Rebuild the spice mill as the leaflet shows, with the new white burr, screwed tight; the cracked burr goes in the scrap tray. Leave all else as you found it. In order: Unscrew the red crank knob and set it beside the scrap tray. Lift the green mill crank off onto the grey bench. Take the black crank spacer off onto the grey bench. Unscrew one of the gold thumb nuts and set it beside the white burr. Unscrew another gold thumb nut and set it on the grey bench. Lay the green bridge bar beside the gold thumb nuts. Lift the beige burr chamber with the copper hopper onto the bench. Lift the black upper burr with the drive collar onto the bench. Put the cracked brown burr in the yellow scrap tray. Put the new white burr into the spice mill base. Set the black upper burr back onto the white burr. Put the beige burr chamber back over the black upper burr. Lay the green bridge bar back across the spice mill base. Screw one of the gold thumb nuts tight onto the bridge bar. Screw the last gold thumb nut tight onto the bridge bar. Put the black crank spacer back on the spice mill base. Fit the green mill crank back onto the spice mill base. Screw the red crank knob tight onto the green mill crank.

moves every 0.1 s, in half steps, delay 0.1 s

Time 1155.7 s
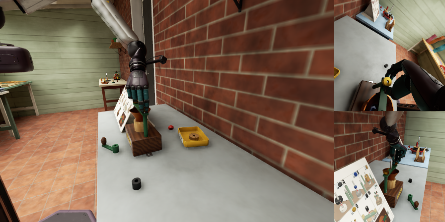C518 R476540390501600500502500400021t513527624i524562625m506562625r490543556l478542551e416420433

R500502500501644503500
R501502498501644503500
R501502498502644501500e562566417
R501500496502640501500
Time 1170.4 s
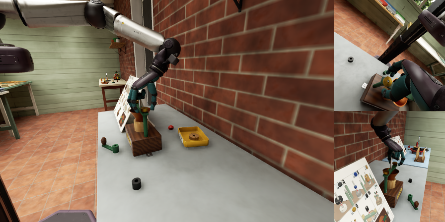C518 R476541390500600501410501457044t515517624i524576626m506576625r490540566l479539560e425451435

R498496499498358499500
R496496499498358499500
R496496499498358499500
R496496499496358499500
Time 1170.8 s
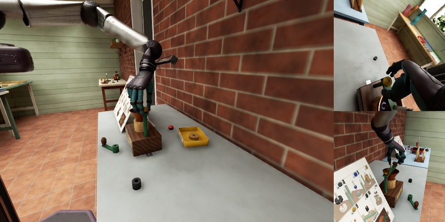C518 R476541390500600502469501405044t515517624i524576626m506576625r490540566l479539560e412445450

R496496499496358499500
R496498499498358499500
R497500497498360499500
R497498497501362498500
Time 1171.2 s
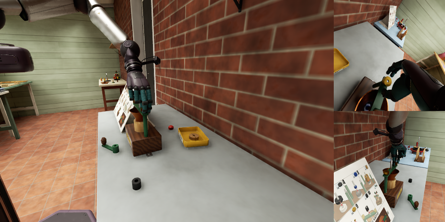C518 R476541390499600500548501412044t515517624i524576626m506576625r490540566l479539560e406430450

R500496500501364496500e570386275
R501492504504370495500
R502492507504378495500
R500492506505388497500e524468288
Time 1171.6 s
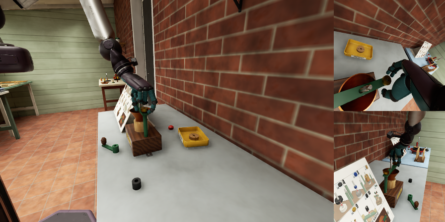C518 R475541389498600498596501471044t515517624i524576626m506576625r490540566l479539560e417410418

R499492502505402497500
R498494499504412499500
R501494498503420499500
R501494498503420499500e499516403
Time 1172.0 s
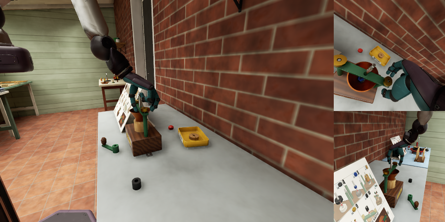C518 R475541390500600499595501530043t515517624i524576626m506576625r490540566l479539560e420407387

R499496496503414499500e513524477
R497498497502408501500e526530523
R494500500499396502500
R494500500499382502500
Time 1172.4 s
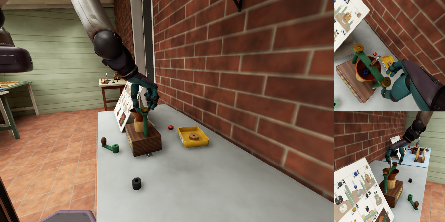C518 R476540390501600500570499571043t515517624i524576626m506576625r490540566l479539560e422410378

R492500498499368502500
R493500496499362502500
R495500496499360502500
R497500497499360502500e535576528
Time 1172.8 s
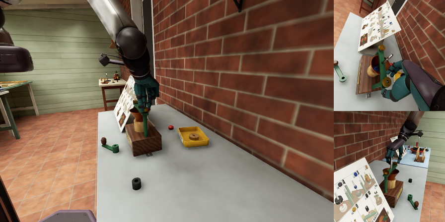C518 R476540390501600500506500600043t515517624i524576626m506576625r490540566l479539560e428419382

R497500497500360500500e533576554
R497498497500360500500e527578594
R498498499500360500500e517578633
R499498504499358502500e501576651
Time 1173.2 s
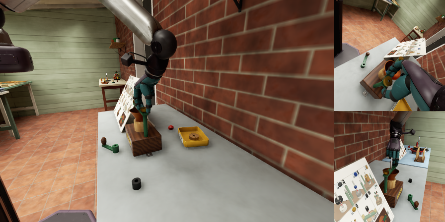C518 R476541389501600500432500573043t515517624i524576626m506576625r490540566l479539560e434431390

R498498506500358500500e487566655
R498498506500358500500e466558663
R496498505500358500500e449556671
R499496504500358500500e427556674
